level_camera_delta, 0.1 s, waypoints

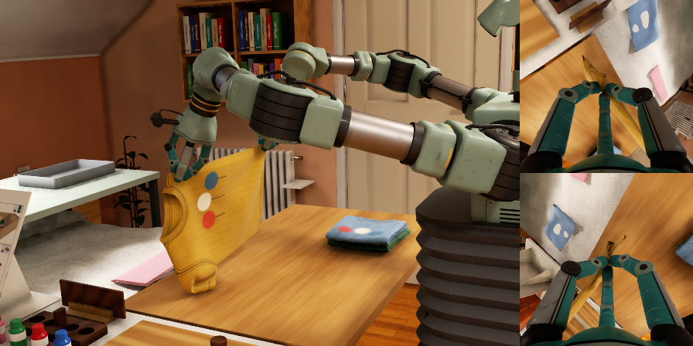R 1 266 1613, -41 88 23, 77 47 -43, 6, tips 0 -7 145, 10 8 147, -10 8 147. L -184 265 1286, -41 88 23, -77 -47 43, 7, tips 0 7 145, 11 -9 147, -10 -9 147. Base. Camera 558, -1 21 98, 100 5 0

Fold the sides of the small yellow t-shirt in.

R512518494502500503494t500506497i501497500m500498500 L512519493502500503493t500495497i499503500m500504500 B500500501
